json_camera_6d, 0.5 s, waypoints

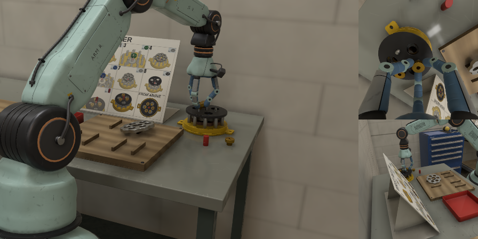R 66 -53 1211, -5 95 31, -99 -2 -10, 22, tips 0 -19 146, 17 9 146, -17 9 146. Base. Camera 409, 6 -95 -31
{"arm": {"position": [0.066, -0.053, 1.211], "rotation": [0.086, 0.315, -0.945, -0.995, -0.023, -0.098], "gripper": 0.022, "thumb": [0.000, -0.019, 0.146], "index": [0.017, 0.009, 0.146], "middle": [-0.017, 0.009, 0.146]}, "base": [0.000, 0.000, 0.000]}

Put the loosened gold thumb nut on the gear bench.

{"arm": {"position": [0.066, -0.055, 1.209], "rotation": [0.574, 0.287, -0.767, -0.817, 0.136, -0.561], "gripper": 0.007, "thumb": [0.000, -0.007, 0.141], "index": [0.003, 0.000, 0.138], "middle": [-0.001, 0.002, 0.138]}, "base": [0.000, 0.000, 0.000]}
